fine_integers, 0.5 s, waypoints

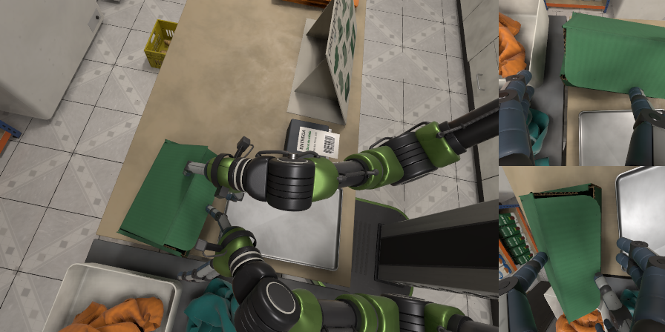R 685 54 151, 39 -3 -92, -92 9 -39, 93, tips 0 -56 145, 12 54 147, -12 55 147. L 672 184 133, 67 -3 -74, -4 -100 0, 126, tips 0 75 145, 12 -74 147, -12 -74 147. Base. Camera 590 201 727, 3 -34 -94, -97 -24 5
68541,5380,15108,-19107,20982,-4256,9323,0,-5597,14542,1152,5400,14688,-1151,5472,14666,67247,18365,13337,29179,-542,11190,12610,0,7471,14540,1152,-7377,14670,-1151,-7379,14683,0,0,0

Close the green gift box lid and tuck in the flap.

68067,5412,14569,-19231,21121,-4061,9100,0,-5320,14535,1152,5420,14716,-1152,5502,14716,69813,18256,11256,29218,-514,11217,12591,0,7571,14540,1152,-7392,14609,-1151,-7352,14630,-5,11,9
